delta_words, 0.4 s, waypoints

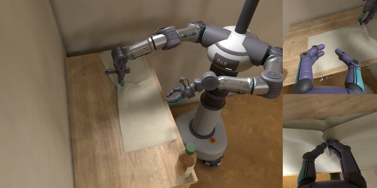R -89 863 749, -1 100 2, -24 -2 97, 0, tips 0 -11 96, 8 -1 95, -8 0 98. L 114 772 591, -86 50 -10, 1 21 98, 20, tips 0 16 96, 8 -15 97, -8 -16 96. Camera 1790, 0 78 62, 100 0 0

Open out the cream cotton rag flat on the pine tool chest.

R right 2 up 4 away 1 tipaway 0 open 1t500529478i500481485m500475482 L right 0 ccw 1 open 1t500499501i500500500m500499501
